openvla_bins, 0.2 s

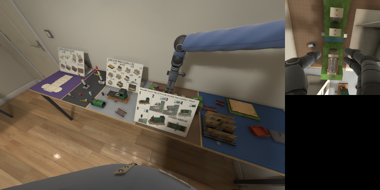R 237 -67 823, 0 67 74, -32 70 -64, 69, tips 0 -47 176, 15 45 178, -15 45 178. Base. Camera 748, 0 -68 -74

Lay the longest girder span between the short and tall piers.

164 132 118 127 126 127 117 128 128 128 128 128 128 128 128 128 128 128 128
